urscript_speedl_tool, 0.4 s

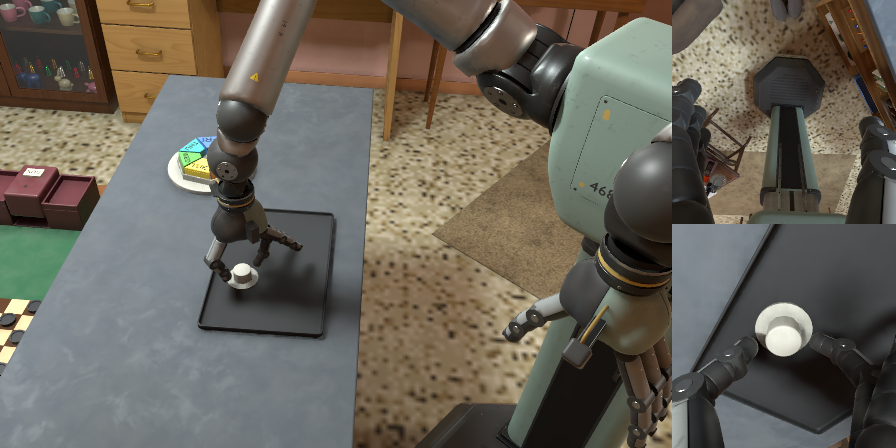R -137 798 776, 0 100 -1, 80 0 60, 44, tips 0 -32 145, 23 98 133, 0 30 146, -23 102 129. L 263 521 369, 0 100 0, -70 0 71, 126, tips 0 76 145, 23 -74 147, 0 -74 147, -23 -74 147. Base. Camera 836, 2 67 75, 100 -4 0

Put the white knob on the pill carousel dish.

speedl(in_tool([0.000, 0.002, 0.017, 0.00, 0.00, 0.00]), a=5) # right
rq_move(166) # right
set_thumb([0.000, 0.000, 0.000]) # right
set_index([0.000, 0.000, 0.000]) # right
set_middle([0.000, 0.000, 0.000]) # right
set_ring([0.000, 0.000, 0.000]) # right
speedl(in_tool([0.000, 0.000, 0.000, 0.00, 0.00, 0.00]), a=5) # left
rq_move(0) # left
set_thumb([0.000, 0.000, 0.000]) # left
set_index([0.000, 0.000, 0.000]) # left
set_middle([0.000, 0.000, 0.000]) # left
set_ring([0.000, 0.000, 0.000]) # left
set_base([0.000, 0.000, 0.000])
